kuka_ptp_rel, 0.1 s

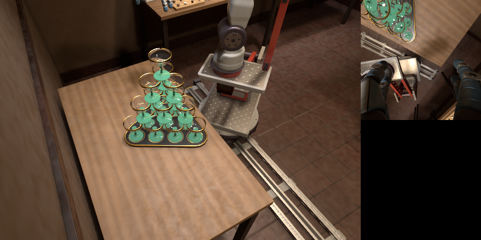R joints 68 -9 109 1 80 30, 427 -326 466, 1 1 -100, -14 -99 -1, 126, tips 19 -73 147, 18 73 147, -18 73 147, -18 -73 147. Torso joints 380. Base. Camera 1377 217 927, -61 -28 -75, -39 92 -2

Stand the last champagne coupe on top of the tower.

PTP_REL {A1 1.93, A2 0.41, A3 -0.42, A4 -0.01, A5 0.00, A6 -1.93}
SET_ring({ring_x 0.0, ring_y -1.0, ring_z -0.1})
